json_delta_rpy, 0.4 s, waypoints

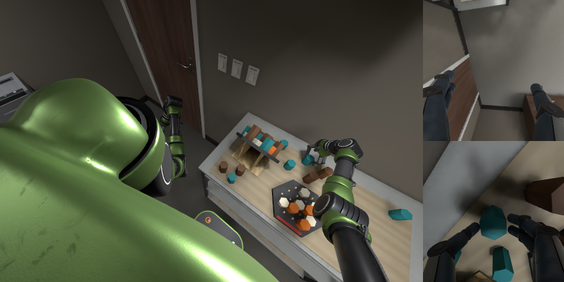R 756 -182 72, 0 0 -100, -66 -75 0, 47, tips 0 -32 146, 12 32 147, -12 32 147. L 389 622 87, 15 19 -97, -98 18 -11, 126, tips 0 75 145, 12 -74 147, -12 -74 147. Base. Camera 90 45 849, 42 34 -84, 62 -78 0

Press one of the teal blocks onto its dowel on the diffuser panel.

{"right": {"position": {"x": -1.2, "y": -0.1, "z": 9.7}, "grip": 0.21, "thumb": {"thumb_x": 0.0, "thumb_y": 2.4, "thumb_z": -0.9}, "index": {"index_x": 0.0, "index_y": -3.4, "index_z": 0.0}, "middle": {"middle_x": 0.0, "middle_y": -3.5, "middle_z": 0.0}}, "left": {"position": {"x": 0.2, "y": 0.0, "z": 0.0}, "rotation": {"roll": 0.1, "pitch": 0.0, "yaw": 0.0}}, "base": {"forward": -0.1, "left": 0.0, "turn_left": 0.0}}
